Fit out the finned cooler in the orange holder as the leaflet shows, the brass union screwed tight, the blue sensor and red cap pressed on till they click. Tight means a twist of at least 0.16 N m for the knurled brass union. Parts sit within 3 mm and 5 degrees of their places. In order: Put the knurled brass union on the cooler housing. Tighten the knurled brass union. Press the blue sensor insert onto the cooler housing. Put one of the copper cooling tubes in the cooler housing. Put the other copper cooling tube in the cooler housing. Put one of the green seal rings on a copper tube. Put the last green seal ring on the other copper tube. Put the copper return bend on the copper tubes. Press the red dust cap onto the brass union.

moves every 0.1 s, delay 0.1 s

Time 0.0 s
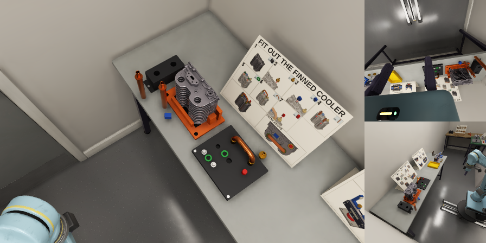C565 R440678259500600501444499583072e408672200

hold
R500499500
R500495500e500495500
R500491500e500490500
R500486500e500485500
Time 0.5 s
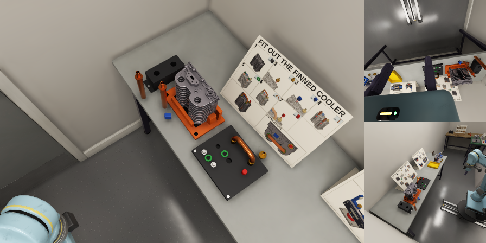C565 R440676259500600501444499583072e408671200

R500481500e500482500
R500477500e501480502
R500474500e502481504
R500475501e502481503
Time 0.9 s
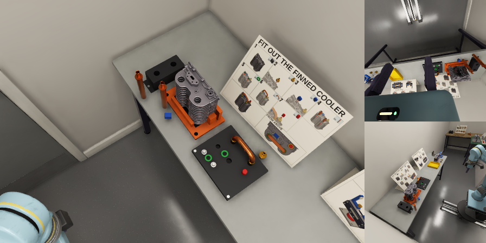C565 R440667259500600501444499583072e409664200

R500476500e501479501
R500478500e500478500
R500479500e500479500
R500479500e500479500
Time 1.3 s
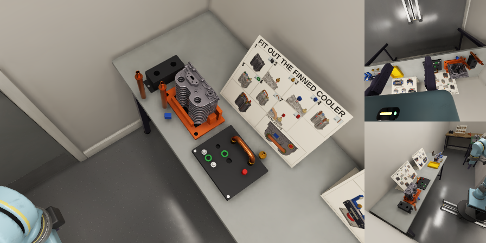C565 R440657259500600501444499583072e409654201

R500478500e500479500
R500477500e500478500
R501478500e500478500
R501478500e500479500
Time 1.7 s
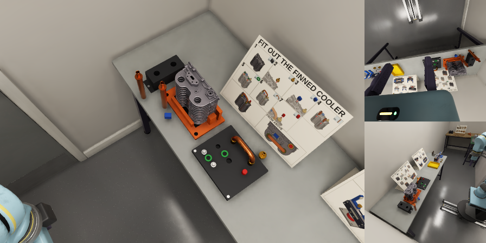C565 R440647259500600501444499583072e409645201

R500478500e500479500
R500477500e500478500
R500478500e500478500
R500479500e500479500
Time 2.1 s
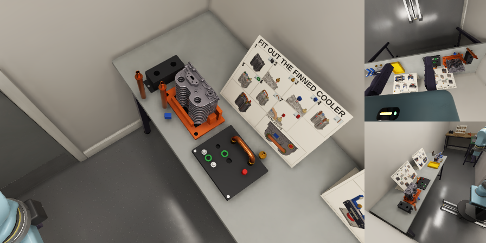C565 R440638259500600501444499583072e409635201

R500478500e500479500
R500478500e500478500
R500478500e500479500
R500479500e500479500
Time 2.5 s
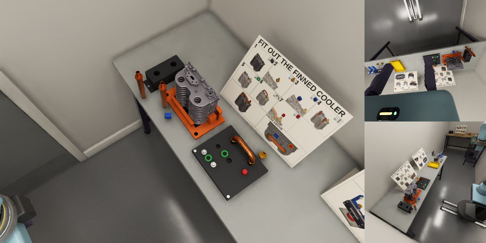C565 R440628259500600501444499583072e409626201

R500480500e500480500
R500479500e500480500
R500481500e499478499
R500485500e497477496
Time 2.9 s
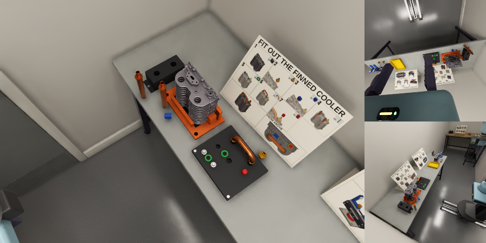C565 R440619259500600501444499583072e409617201

R500490500e498484496
R500495500e500493499
hold
hold
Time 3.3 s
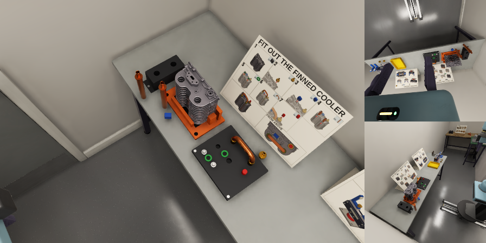C565 R440616259500600501444499583072e408610200

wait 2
B501500501
B506500507
B516500519
B527499532
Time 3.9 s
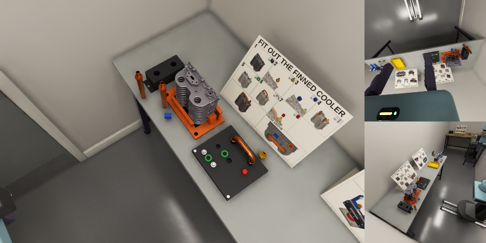C565 R440615260500600501443499582072e409610200

B537498543
B546497553
R500500501 B554495562
B560492568
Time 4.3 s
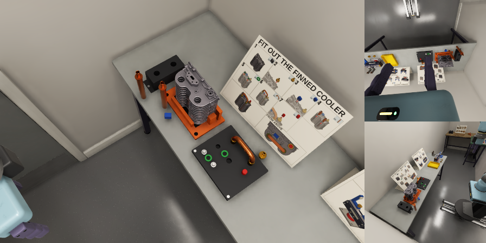C565 R440615274500600501434499575072e416610211

B563488572
B563484574
B562480575
B559477573
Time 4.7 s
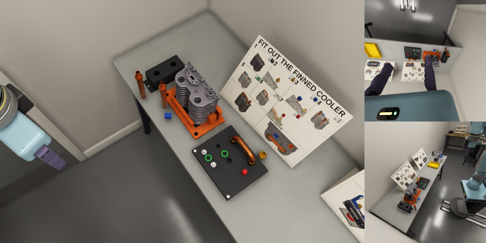C565 R439616296500600500419499559072e430610229

B554476568
B547476561
B539478553
B531481544
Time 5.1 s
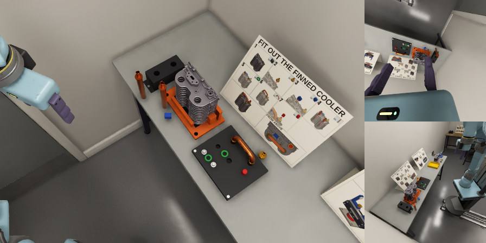C565 R438616312500600500409499541072e442610244

B522485532
B510492519
hold
hold
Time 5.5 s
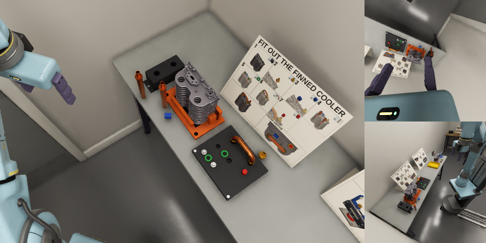C565 R436616318499600500405499531072e447610251

hold
hold
hold
hold
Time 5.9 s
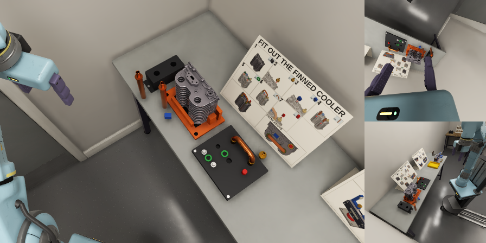C565 R436616317499600500405499531072e447610251

hold
R506505501500499500460
R513512501500498500460
R524522502500496500460
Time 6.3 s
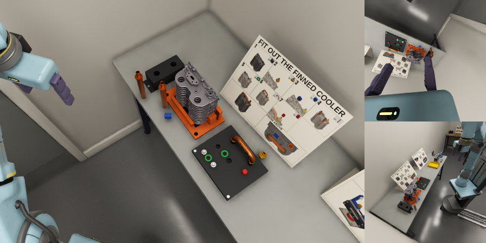C565 R437617318500600500405499530068e448609249

R533530503500495500462
R538535504500494500500
R540537504500494500500
R540537504501494500500
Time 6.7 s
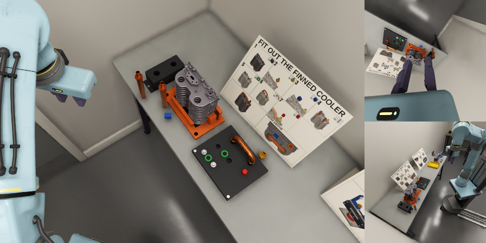C565 R449629319499600500403499523024e452607243

R541537504501493500500
R541537504500493499500
R541537504500494499500
R540537505500494500500
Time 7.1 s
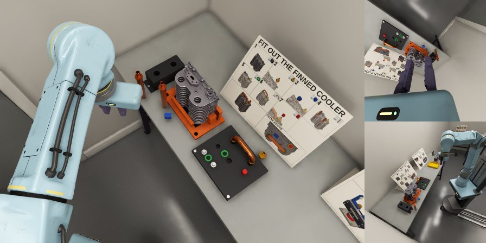C565 R467645320499600500401499513024e456607241

R541537504500494500500
R541537504500493499500
R540537504501493499500
R541537504501494499500
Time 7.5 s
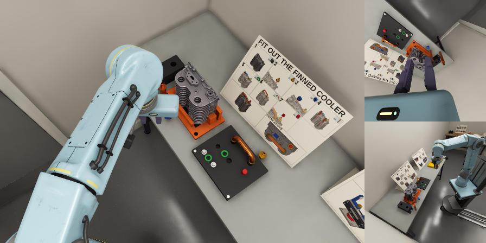C565 R485662322499600500400499504024e459608246

R542537505500494500500
R541538505500493500500
R540538504500493499500
R540537504500494499500e514513527
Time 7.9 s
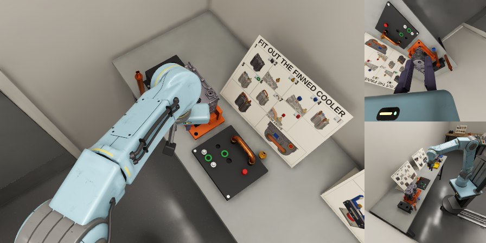C565 R503678324499600500400499493024e464611255

R541538505500494500500e516515529
R541538505500493500500
R541537504500493500500
R541538504501493500500
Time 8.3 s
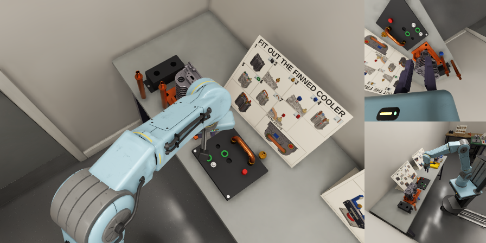C565 R523697326499600499402499482024e474620270

R540538505501494499500
R540537505500494499500
R540537505500493500500
R541538505500493500500
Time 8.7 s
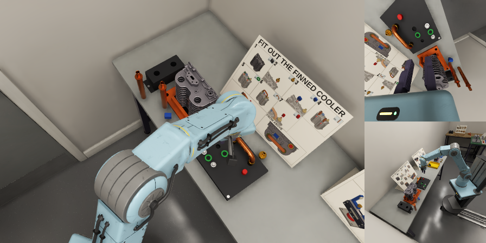C565 R538711328500600500403500474024e484627278

R541539505501494500500
R540538505501494500500
R541538504500493499500
R541538505500493499500
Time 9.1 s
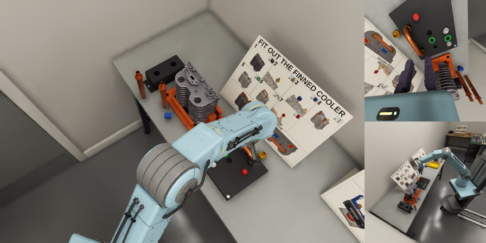C565 R556728330499600500406499465024e499640285

R540538506501493500500
R538538505501494500500e532543508
R535537504500495500500e528544507
R522533504500496500500e519534505
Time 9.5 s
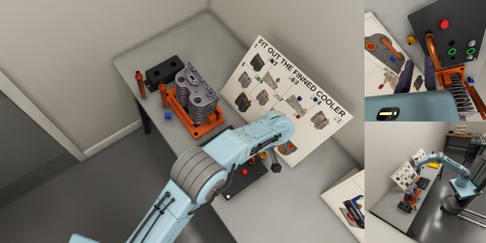C565 R574745331500600500410500456024e514658289

R509526502
R502518502
R500511501
hold
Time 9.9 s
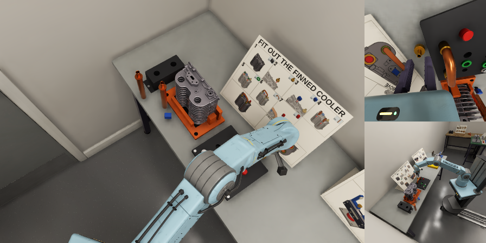C565 R580756332499600500412499452024e520669291

hold
R500500501
hold
hold
R500499501500497500500
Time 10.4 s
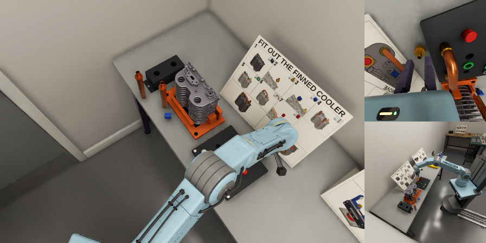C565 R580758332500600500412500452024e520670291

R501497503500494500500
R502495505500490500500
R503496505500488500500
R502500504500491500500
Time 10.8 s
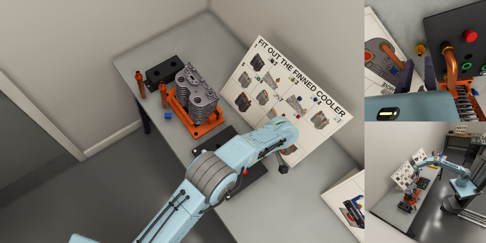C565 R580756334500600500417500445024e521670291

R501504502500495500500
hold
hold
hold
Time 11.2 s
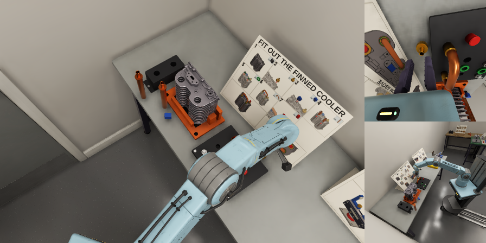C565 R581757335500600500422500437024e522672290

hold
R499505500
R499510500
R500517500
R501520500
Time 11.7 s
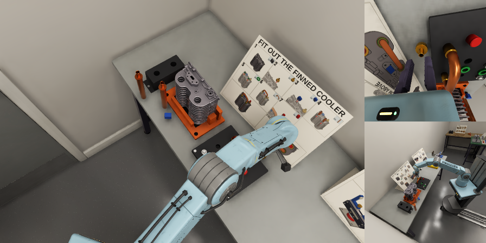C565 R580760335500600500422500438024e523674291

R501518501
R501511501501500500494
R500506500
R500503500
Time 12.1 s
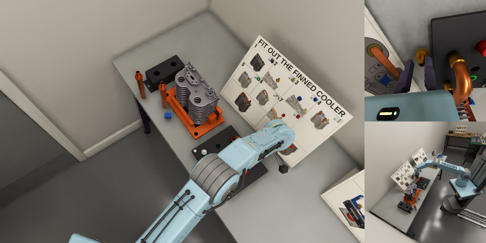C565 R581766335500600500422500437022e524677291

R500501501
hold
hold
R500500500500500500482
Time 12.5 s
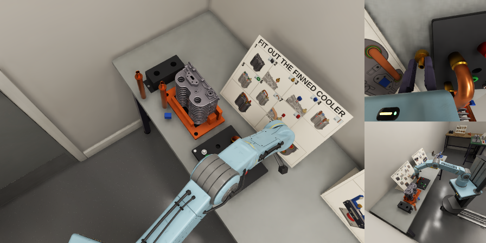C565 R581767335500600500422500437018e524678291

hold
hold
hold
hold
